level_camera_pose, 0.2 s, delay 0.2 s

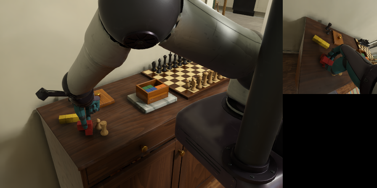R -194 478 622, 0 100 0, -14 0 99, 19, tips 15 29 124, 24 63 125, 6 63 126, -10 42 57, -22 41 51. Base. Camera 537, 0 51 86, 100 1 0
R452620406500600500486500599019t500500500i500500500m500500500r500500500l500500500 B500500500

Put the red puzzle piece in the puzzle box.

R452603406500600500486500599004t501514496i499494498m500494498
